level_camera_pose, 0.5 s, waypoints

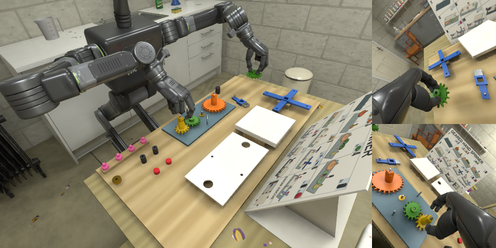R -50 420 568, 1 100 0, 89 0 -46, 40, tips 15 19 125, 24 74 125, 6 74 125, -10 40 66, -21 39 60. L 270 407 830, 0 100 -1, -85 0 52, 14, tips 15 -30 125, 24 -60 126, 6 -59 125, -10 -41 58, -21 -41 53. Base. Camera 519, -5 64 77, 100 8 0
R488605392501600500589500454040t500500500i500500500m500500500r500500500l500500500 L568602457500600499415500552014t500500500i500500500m500500500r500500500l500500500 B500500500

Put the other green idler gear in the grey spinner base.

R466608368500600500589500455040i500501500l500499499 L542595438500600500412500547000t502484495i498510496m500506498r499498498l500499499
